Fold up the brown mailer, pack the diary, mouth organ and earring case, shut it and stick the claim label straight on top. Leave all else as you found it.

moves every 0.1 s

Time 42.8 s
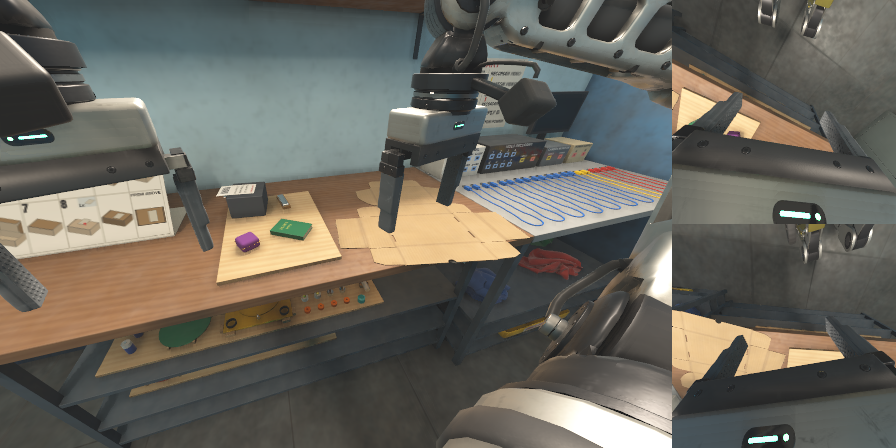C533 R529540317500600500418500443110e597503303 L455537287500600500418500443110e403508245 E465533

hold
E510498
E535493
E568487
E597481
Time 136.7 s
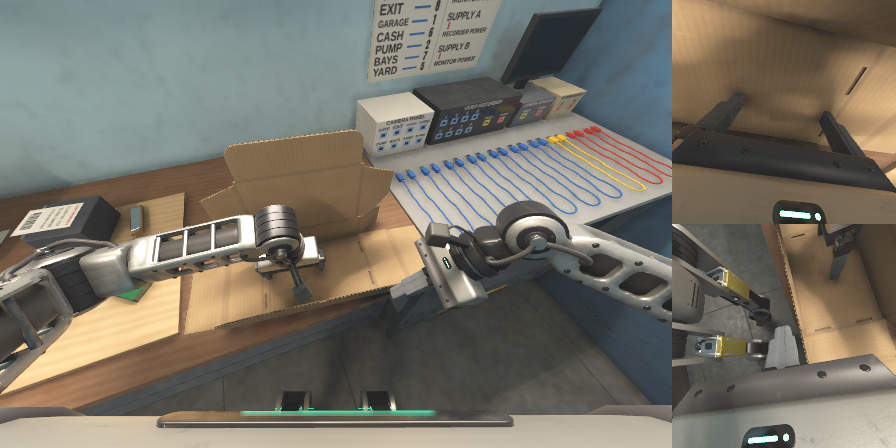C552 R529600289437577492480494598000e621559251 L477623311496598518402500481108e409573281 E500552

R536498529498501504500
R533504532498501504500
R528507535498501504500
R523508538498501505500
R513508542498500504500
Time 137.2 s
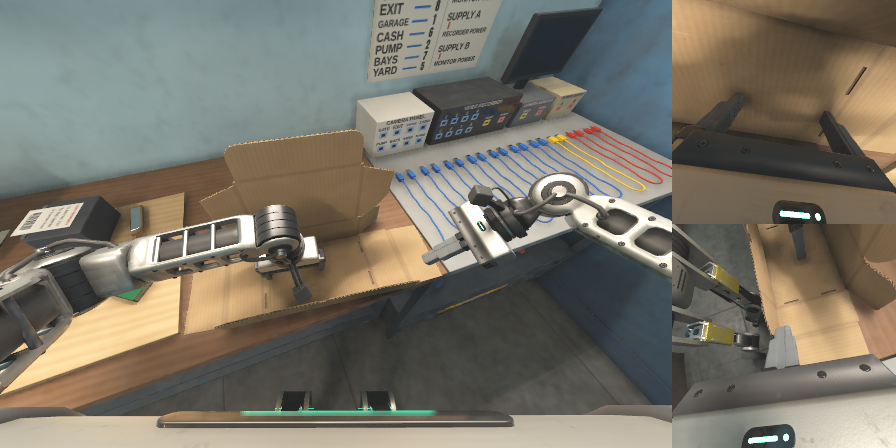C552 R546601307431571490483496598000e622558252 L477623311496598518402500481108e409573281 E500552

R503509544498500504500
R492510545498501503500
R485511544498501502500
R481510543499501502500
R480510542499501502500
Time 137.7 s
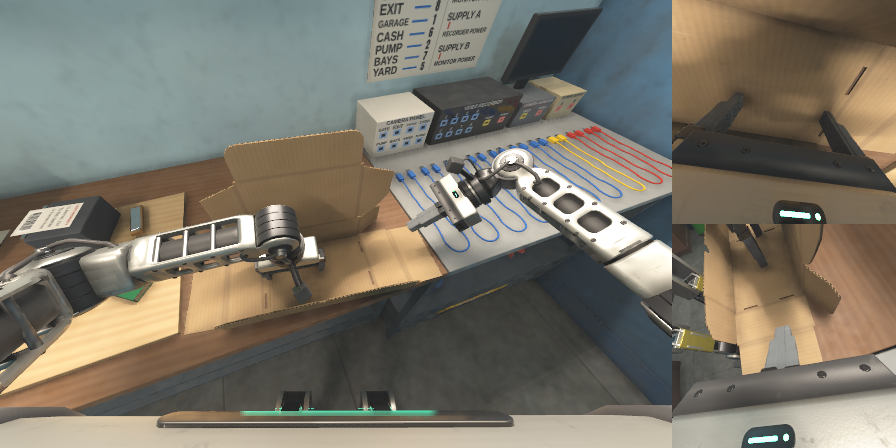C552 R542606332426566488483499599000e607568270 L477623311496598518402500481108e409573281 E500552

R479510542499501502500
R478511541499501502500
R476512539499501502500
R473513534499501502500
R467516520
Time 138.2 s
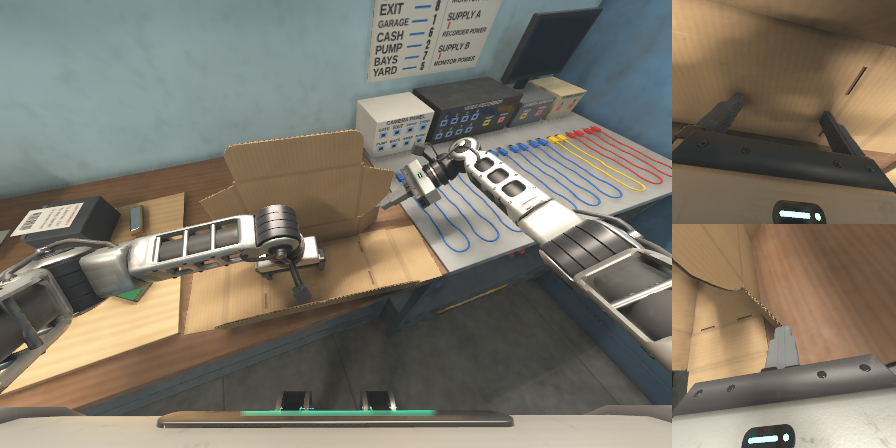C552 R529612353422561487484501599000e584568290 L477623311496598518402500481108e409573281 E500552

R464519505
R477515495
R496508489
R511505486
R517505483
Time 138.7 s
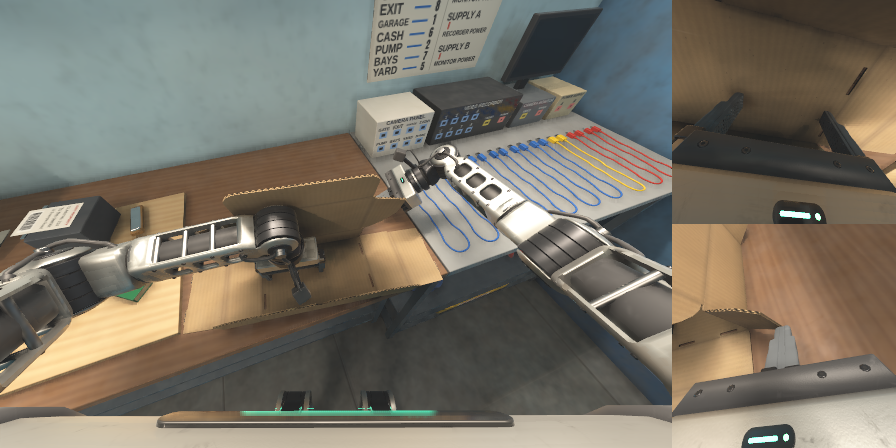C552 R521616353422561489486500599000e581570289 L477623310497598518402500482107e409573281 E500552

R516505479 L500507500500499500503
R512504476499498499500 L500506501500499500500
R507504473
R503505472
R498504472498498500500
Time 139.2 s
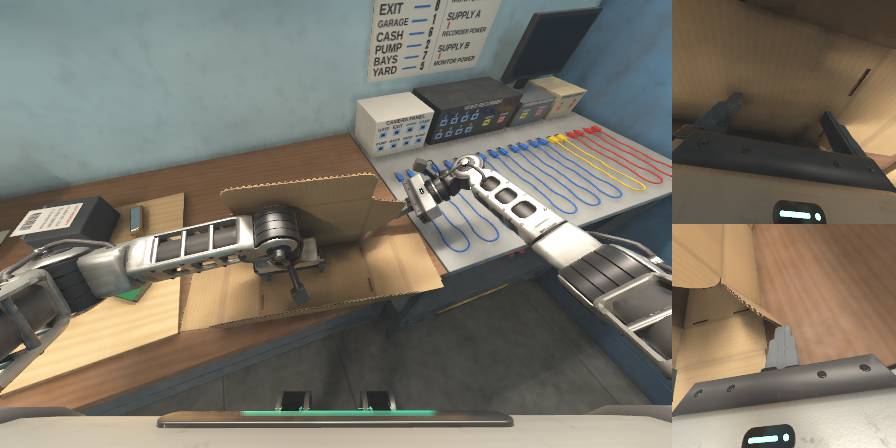C552 R532617343423563491487499599000e593573280 L476623310497598517402500483110e409573281 E500552

R492502471498499500500 L500506502
R486500471498500501500
R482499472498501502500
R479497475499501503500
R478495479500503503500
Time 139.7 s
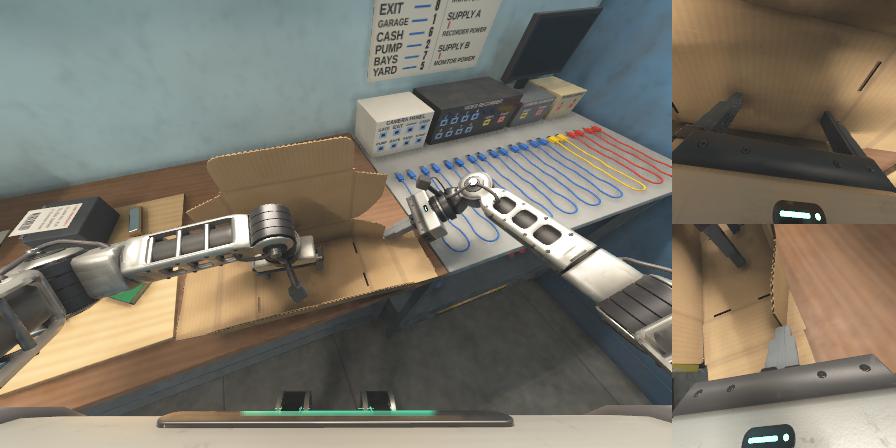C552 R530618331424564493492500600000e601574270 L476622311498598518402501482110e408572280 E500552

R487499483500508499500
R488500485499511498500
R487501488499512498500
R486502491500512498500
R485501493500513498500
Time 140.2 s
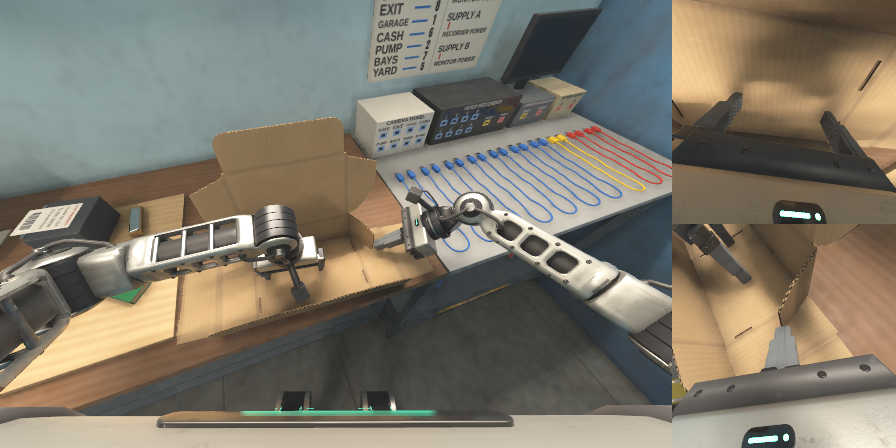C552 R525617325426567506509501600000e607575262 L476623311497598518402500481110e409573281 E500552

R485501494500513498500
R485500496500513498500
R485500498499513498500
R485500500499513498500
R485500501499513498500
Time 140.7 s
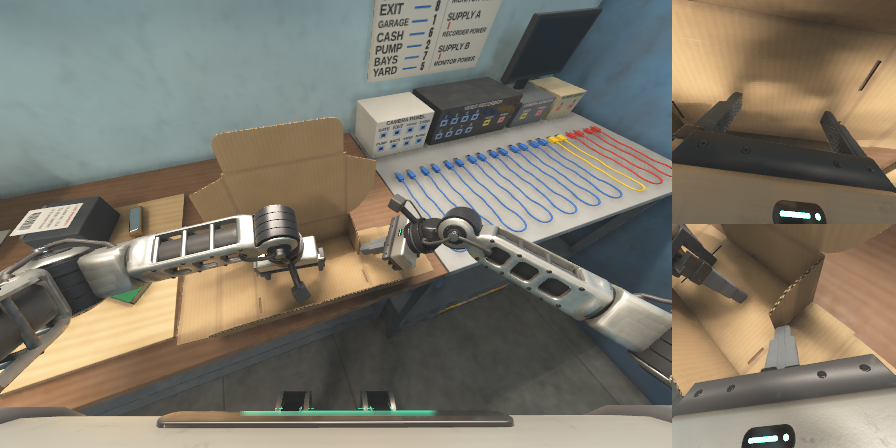C552 R516617322433570525535500594000e606577260 L476623311496598518402500481110e409573281 E500552

R485500501499513498500
R486500503499513498500
R488500504499512498500
R491500505499510498500
R495500503500506499500
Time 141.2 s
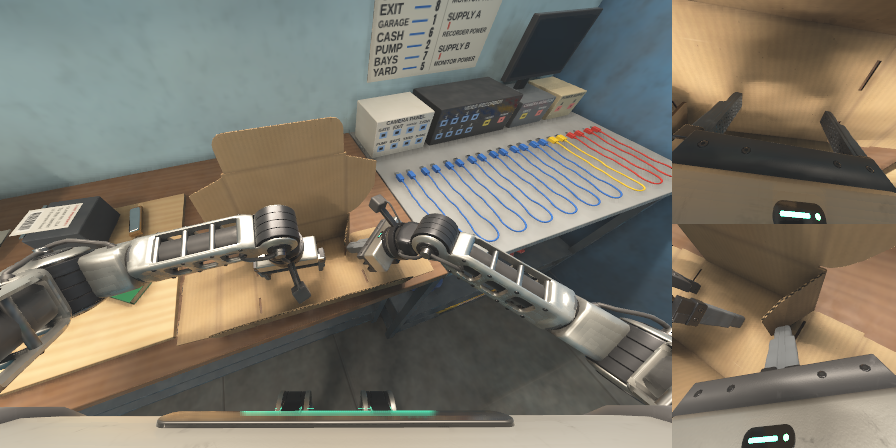C552 R509617323443573537554500584000e597584260 L476623311496598518402500481110e409573281 E500552

R499500501500502500500
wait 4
R500501500
hold
hold
R507498503500494501500
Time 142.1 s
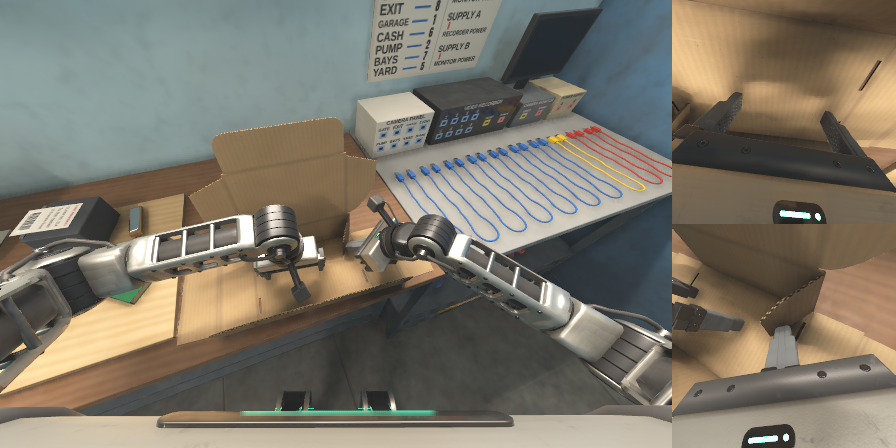C552 R509617323443573538556500583000e597585260 L476623311496598518402500481110e409573281 E500552

R514495506500489501500
R515495507501487502500
R512498504501485503500
R510500503501485503500
R509500504501485503500
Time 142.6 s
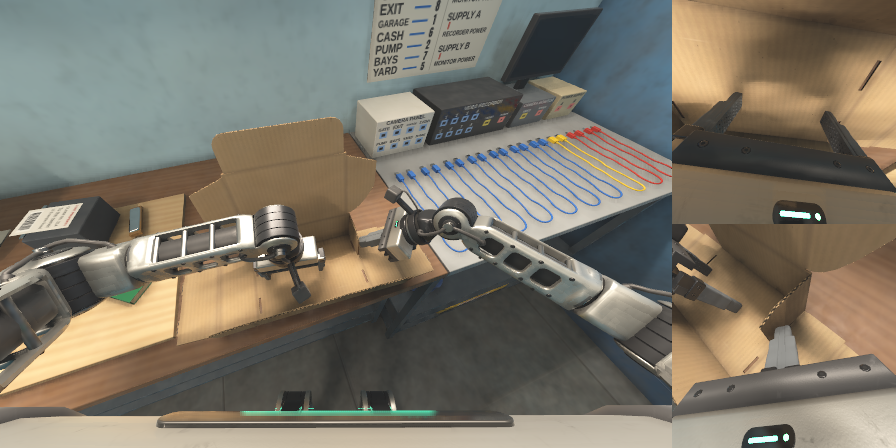C552 R515616326433570524535501594000e604577263 L476623311496598518402500481110e409573281 E500552

R508501504500485502500
R507501503500485502500
R506500503501484503500
R507500505501484503500
R507501507500485503500
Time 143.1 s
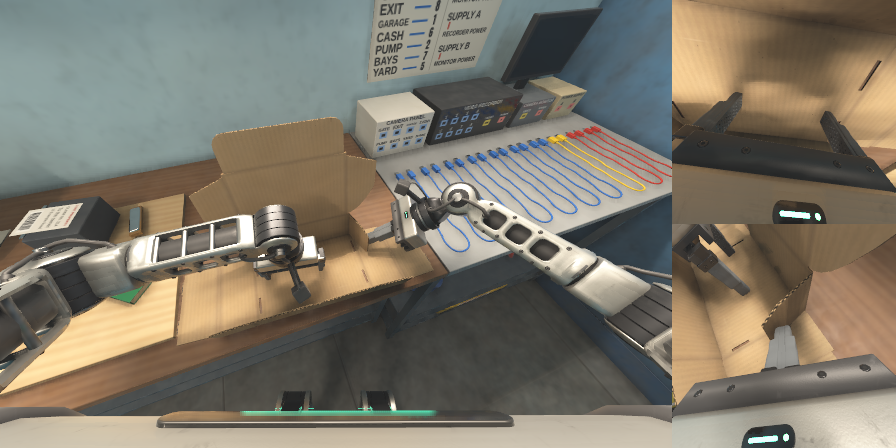C552 R520616328425566501503501600000e603575268 L476623311496598518402500481110e409573281 E500552

R507501507500486503500
R504500505500491502500
hold
R500501500
hold
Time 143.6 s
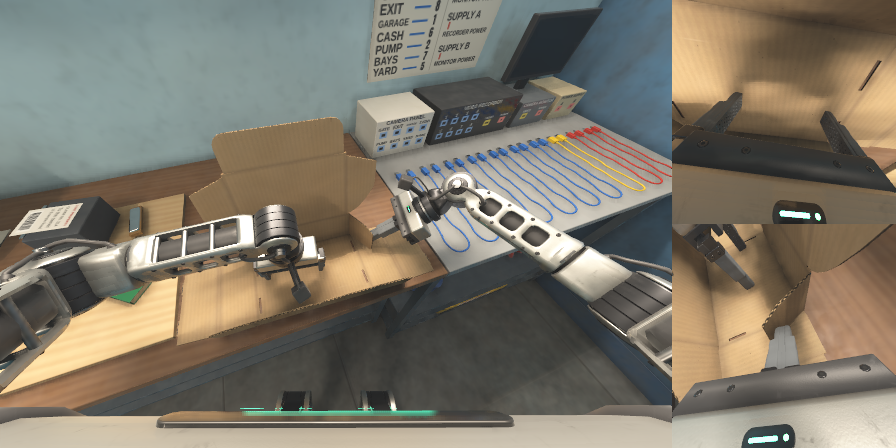C552 R521616330424564493492501600000e600575272 L476623311496598518402500481110e409573281 E500552

hold
R520497500
R538494499
R542494490500500499500
R537496480
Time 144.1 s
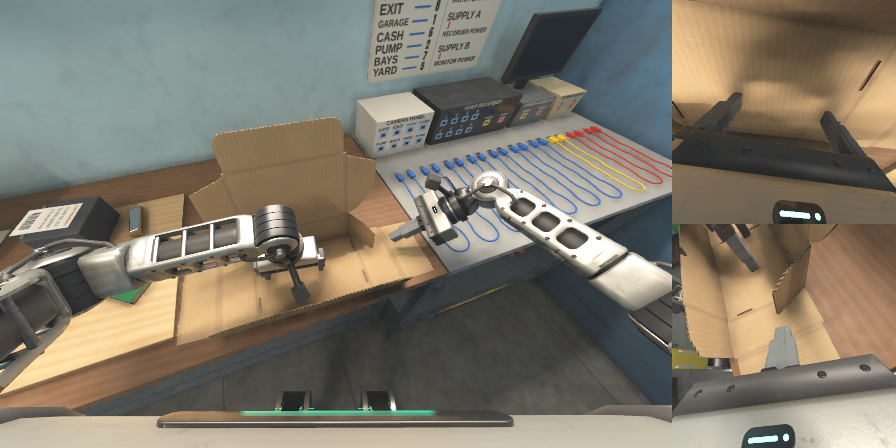C552 R536614327425565494492500600000e607571267 L476623311496598518402500481110e409573281 E500552

R529500470500501499500
R521503463500502498500
R517505459500501497500
R515505459500501497500
R508506459
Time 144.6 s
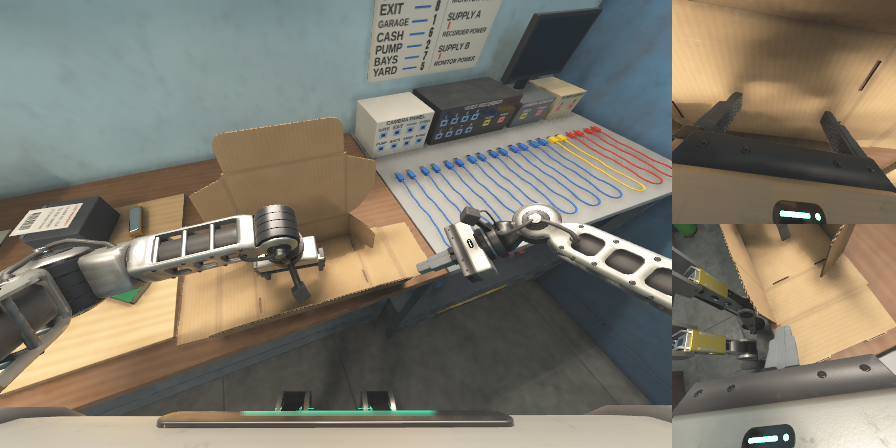C552 R546615308427569496495500600000e621561249 L476623311496598518402500481110e409573281 E500552

R499507461500501499500
R482509471
R469510483
R475505498
R489499509
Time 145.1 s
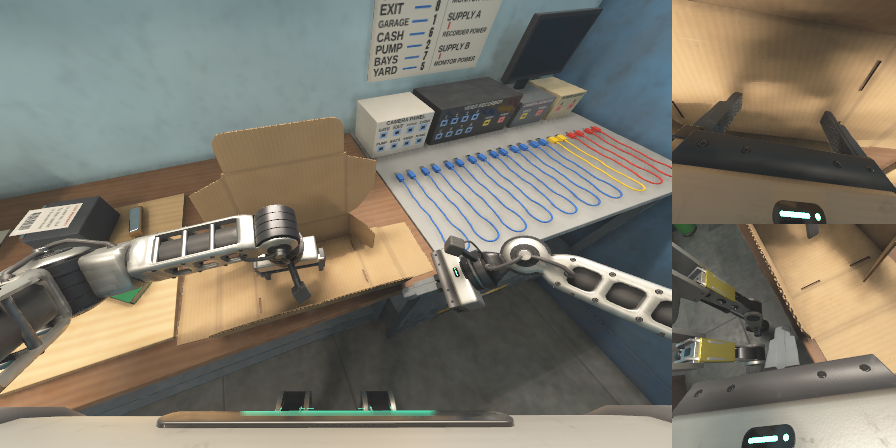C552 R537619295428569497496500600000e622561245 L476623311496598518402500481110e409573281 E500552

R496496516499498499500
R496495520499496500500
R495495519500496500500
R493495517500497500500
R491495516500497500500
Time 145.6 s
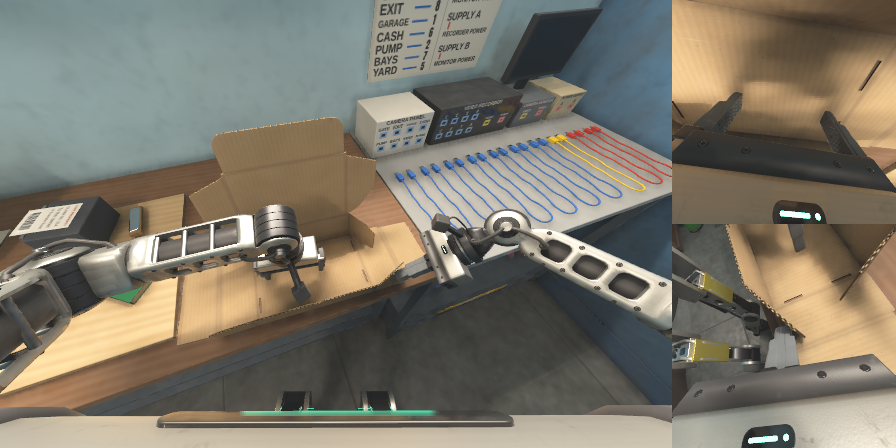C552 R534616305429569492489501599000e617566252 L476623311496598518402500481110e409573281 E500552

R489496515501496500500
R487496513501496500500
R485496511500496500500
R484497508500496500500
R482498506500496500500
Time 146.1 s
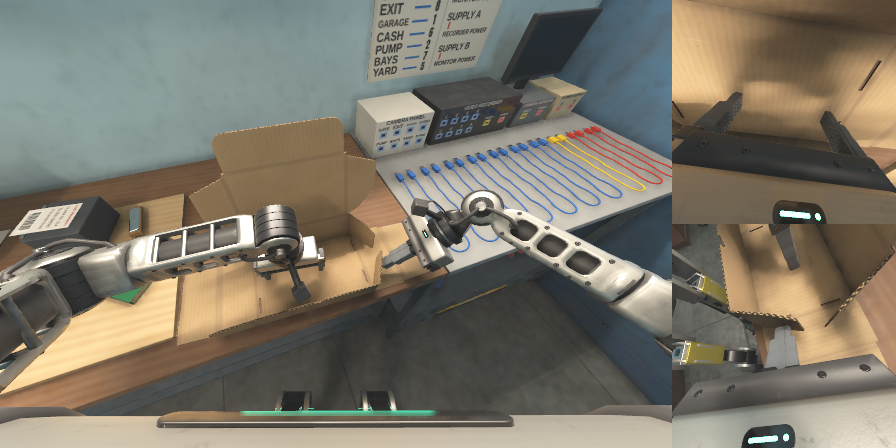C552 R526614310430570486481500598000e610571261 L476623311496598518402500481110e409573281 E500552

R482499503500495500500
R483499501500494500500
R485499500500495500500
R487500498500495500500
R489500497500495501500
